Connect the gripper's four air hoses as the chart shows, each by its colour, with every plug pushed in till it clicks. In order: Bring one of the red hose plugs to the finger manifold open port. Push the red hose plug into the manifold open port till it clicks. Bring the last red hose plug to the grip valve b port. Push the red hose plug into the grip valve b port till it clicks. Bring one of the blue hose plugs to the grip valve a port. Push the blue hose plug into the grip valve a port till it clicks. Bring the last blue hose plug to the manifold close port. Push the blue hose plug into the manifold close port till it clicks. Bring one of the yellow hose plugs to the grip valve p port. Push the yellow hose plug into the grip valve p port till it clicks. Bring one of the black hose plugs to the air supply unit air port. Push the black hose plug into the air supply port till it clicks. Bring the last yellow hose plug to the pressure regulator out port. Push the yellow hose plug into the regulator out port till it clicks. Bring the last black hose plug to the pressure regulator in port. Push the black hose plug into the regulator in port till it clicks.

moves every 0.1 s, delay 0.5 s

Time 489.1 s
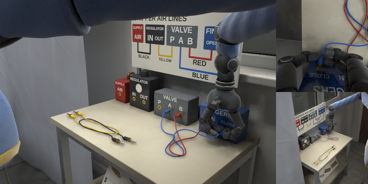C517 R570600450502600502426500567012t500480659i515513661m485515660e577477347

Rt500511494i500491495m500492496
Rt500510495m500493497
hold
Rm500493497
Rt500510495i500492496
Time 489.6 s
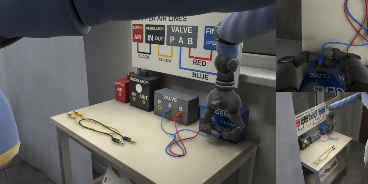C517 R570600450502600502426501567010t500480659i515509661m485515660e577477347

R500498500
R501498502
R503498504
R505498506m500492497
R506498507
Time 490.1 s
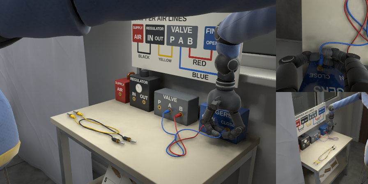C517 R570600450502600502426500567005t500483658i515507660m485513659e577477347

R508498509
R509498510e500497509
R507498508e500497507
Re500499505
R503497504
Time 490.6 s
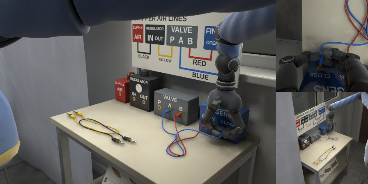C517 R571600450502600501426500567004t500484658i515507659m485513659e577477348

R501498502
R499498500
R498498499
R497498499
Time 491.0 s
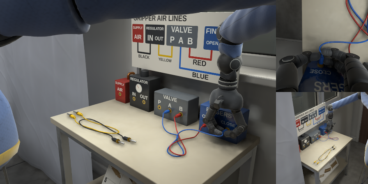C517 R573600452502600502426501567004t500484658i515506659m485513660e577476350

hold
Rt500508496i500494497m500493497
Rt500509496i500493497m500492497
Rt500510495i500493496m500492496
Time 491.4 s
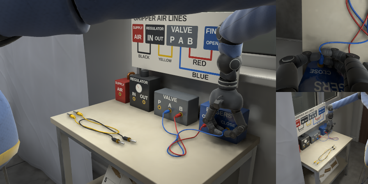C517 R573600452502600502426500567004t500484658i515506659m485514660e577476349

Rt500507498i500496499m500494499
R499498500t500494509i500512509m500506506
R495496498t500478516i500532517m500524515
R488494494t500471516i500538516m500531516
R478489495t500476509i500530509
R467482502t500488503i500514503m500514504e499493505
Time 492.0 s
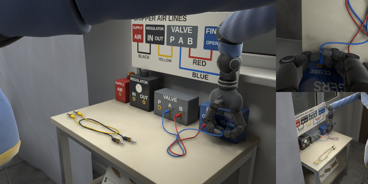C517 R573600452502600502426500567004t500484658i515506660m485513660e577476349

R458479510e499490514
R453480517i500501500e498488525
R452484521t500484500i500497497m500498497e498489530
R452486523500499501500t500499500i500496495m500497495e496489535
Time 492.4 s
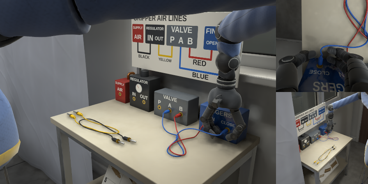C517 R571599451502600502426500567045t500466673i515533676m485533674e577476348

R452488524500497501500i500501500m500501500e495490537
R453489524500494501500m500503503e493490540
R453490525499489501500t500503500e492491542
R452491526500485501500e490492543
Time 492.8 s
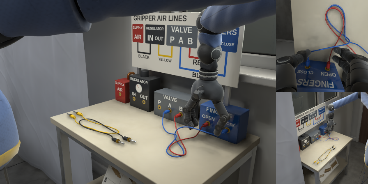C517 R554591455503600502426501567070t500453676i515546678m485546678e576472354

R452493526500482501500e489492542
R453493526500479501500e487491542
R453494527500476501500e485492543
R453495527500473500500e483492544
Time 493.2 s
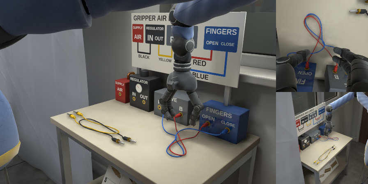C517 R535587465503600502423501563072t500451676i515546677m485546677e574466370

R453496527500471500500e481494545
R453497527500471501500e479495544
R454497527500470501500e476496544
R454498527500470500500e474495544
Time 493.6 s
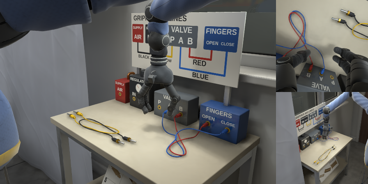C517 R514584476501600502409501541072t500452677i515546678m485547678e568461390

R453499527500470500500e472497544
R453499527500471500500e470497543
R453500527500472500500e469498541
R454501528500474500500e467498540
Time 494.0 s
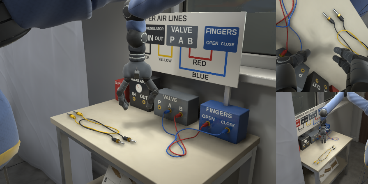C517 R494583488500600501400500500072t500452677i515546678m485547678e559457410

R454503528500476500500e465500539
R454504528501479500500e465502537
R454507527501482500500e464505536
R455508527501486500500e464507534
